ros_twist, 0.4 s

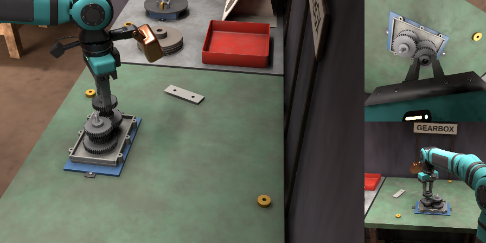R 605 -128 958, 0 0 -100, 5 100 0, 29. Camera 379 -986 1563, 35 70 -62, 89 -46 -1

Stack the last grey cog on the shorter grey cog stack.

twist: {linear: {x: 0.002, y: 0.002, z: -0.005}, angular: {x: 0.00, y: 0.00, z: -0.02}}
gripper: {position: 0.000}
